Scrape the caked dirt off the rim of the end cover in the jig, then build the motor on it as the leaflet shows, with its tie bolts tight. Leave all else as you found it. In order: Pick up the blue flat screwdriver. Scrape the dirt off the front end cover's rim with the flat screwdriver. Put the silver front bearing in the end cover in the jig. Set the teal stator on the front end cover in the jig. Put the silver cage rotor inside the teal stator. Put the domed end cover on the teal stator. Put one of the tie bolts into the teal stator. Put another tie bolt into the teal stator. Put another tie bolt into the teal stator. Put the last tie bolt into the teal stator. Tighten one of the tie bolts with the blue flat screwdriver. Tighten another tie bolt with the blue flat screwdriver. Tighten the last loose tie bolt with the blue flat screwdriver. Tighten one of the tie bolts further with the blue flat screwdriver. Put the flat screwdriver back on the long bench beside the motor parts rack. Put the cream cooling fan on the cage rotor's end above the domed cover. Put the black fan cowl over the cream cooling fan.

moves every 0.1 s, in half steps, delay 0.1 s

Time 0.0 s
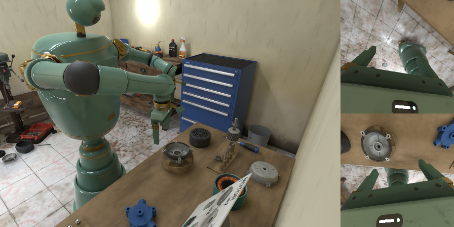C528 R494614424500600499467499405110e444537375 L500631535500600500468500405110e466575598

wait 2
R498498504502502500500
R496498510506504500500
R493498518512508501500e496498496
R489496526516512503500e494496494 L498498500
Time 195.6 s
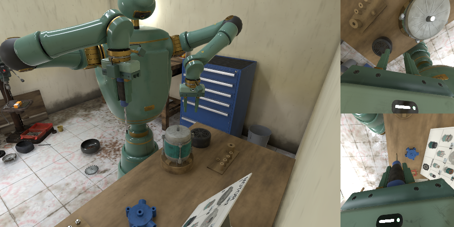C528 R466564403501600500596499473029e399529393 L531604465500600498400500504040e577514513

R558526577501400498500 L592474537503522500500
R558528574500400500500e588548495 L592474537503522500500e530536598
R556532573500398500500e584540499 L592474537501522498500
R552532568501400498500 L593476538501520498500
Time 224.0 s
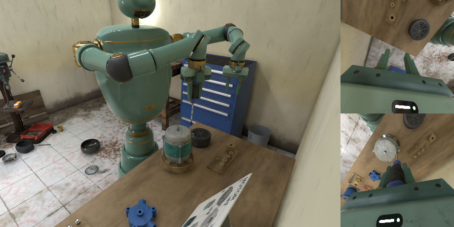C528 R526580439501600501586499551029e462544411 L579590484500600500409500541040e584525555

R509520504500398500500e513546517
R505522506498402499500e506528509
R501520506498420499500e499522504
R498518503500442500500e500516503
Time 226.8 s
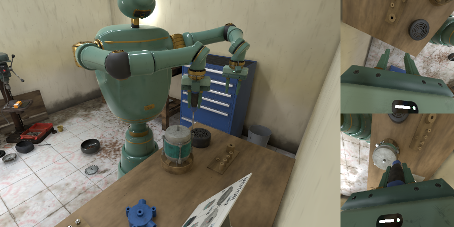C528 R526588440501600500599499488029e461537410 L579590484500600500409500541040e584525555

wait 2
R502504501
R503508500
R503508500
R500506500
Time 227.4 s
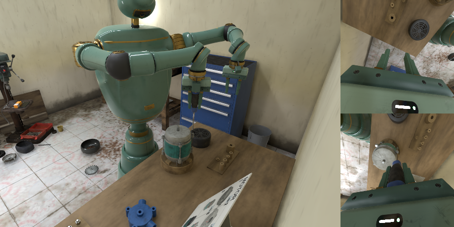C528 R527589439501600500599499488029e461538410 L579590484500600500409500541040e584525555

R499504502500490500500
R497504500500486500500e497518498
R497504500502506501500
R494504501502526501500
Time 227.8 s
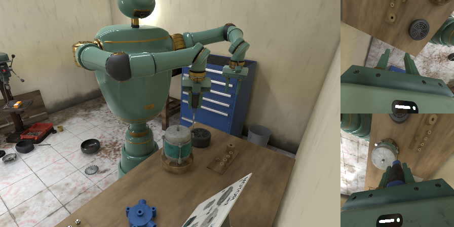C528 R527589440501600499600499493029e461539410 L579590484500600500409500541040e584525555

R494504501500510500500
R497506500502484501500
R500506500500488503500
R500506500500502503500
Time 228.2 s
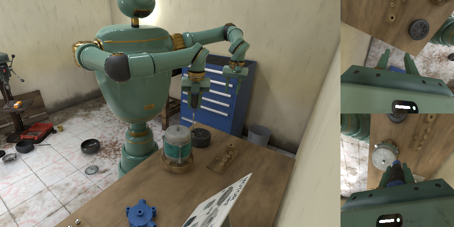C528 R527589439502600500600498491029e461539410 L579590484500600500409500541040e584525555

R499508502502506501500
R499508502
hold
hold
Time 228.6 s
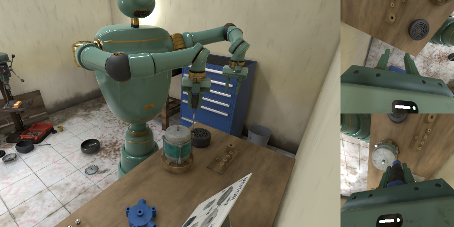C528 R527589439501600500599499488029e461539410 L579590484500600500409500541040e584525555

R498508503500548500500
R495508504500596500500
R495508504502612501500
R496508505502614501500
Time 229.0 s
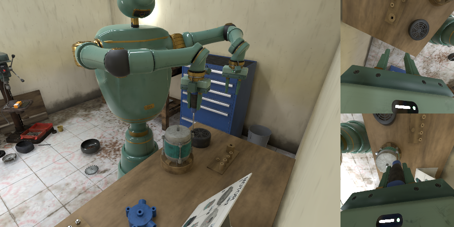C528 R526589440501600499577498436029e460533410 L578590484500600500409500541040e584525555

R497508508502614501500
R497508508502616501500
R500508507502616501500
R500508507502614501500
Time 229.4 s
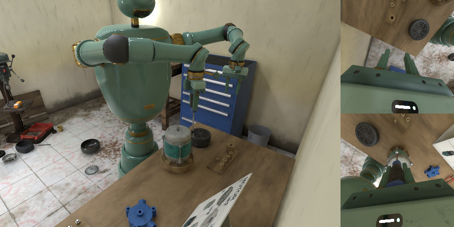C528 R526590441500600498502498400029e461523413 L579590484500600500409500541040e584525555

R500508507501616498500
R503508507501616498500
R504508505503614500500
R504508505503614500500
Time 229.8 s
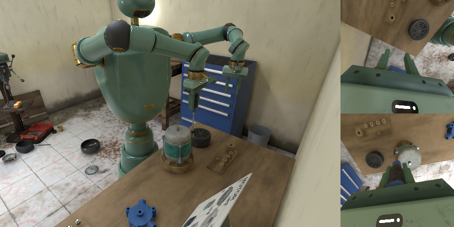C528 R527590441499600499424499435029e462514417 L579590484500600500409500541040e584525555

R505508504501614498500e510474524
R505508504500616500500e509482521
R506508502501616498500
R506508499501614498500
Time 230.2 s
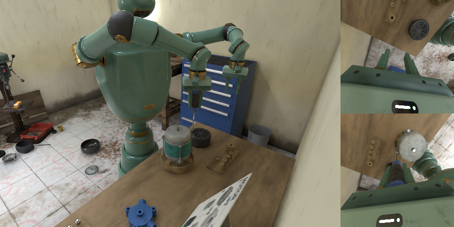C528 R528590441498600499400499505029e463509422 L579590484500600500409500541040e584525555

R506508499501616498500
R503508500500608500500e509470541
R503508500498568499500e509476536
Re507492517
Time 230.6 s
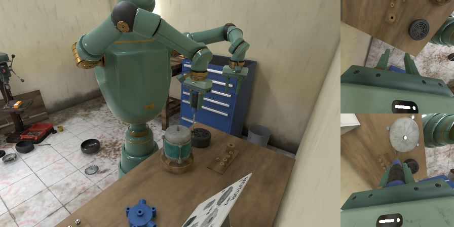C528 R528590441499600501436499577029e465502431 L579590484500600500409500541040e584525555

hold
hold
R498502499
R497498500501492498500
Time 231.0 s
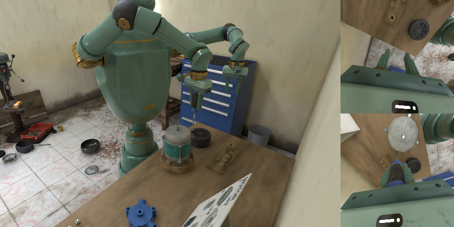C528 R528590441499600500437499577029e465501431 L579590484500600500409500541040e584525555

R496498502501450498500e491518469
R495498504500406500500
R494498501500388500500
R496498502500384500500
